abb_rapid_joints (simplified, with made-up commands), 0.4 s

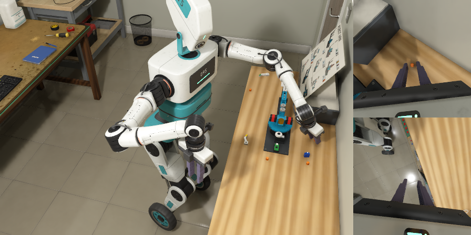R joints 109 75 -86 102 -80 110 -52, 400 -420 1064, 0 0 -100, 98 -17 0, 35. L joints 93 10 -120 51 -97 78 110, 650 234 866, 20 44 -88, 91 -42 0, 30. Torso joints 357. Base. Camera 882 -1102 2110, -47 58 -67, 79 61 -4
T_ROB_R: MoveAbsJ [108.9,75.1,-86.2,101.5,-80.4,110.3,-51.7], v10, fine, tool0;
T_ROB_R: g_MoveTo 35.2;
T_ROB_L: MoveAbsJ [93.5,9.7,-120.0,51.5,-96.9,77.9,110.5], v10, fine, tool0;
T_ROB_L: g_MoveTo 29.7;
Set_torso [356.7];
Set_base [0.0,0.0,0.0];

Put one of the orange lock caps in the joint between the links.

T_ROB_L: MoveAbsJ [95.6,9.9,-119.2,54.3,-96.3,79.7,110.8], v60, fine, tool0;
Set_base [-0.1,0.0,0.0];
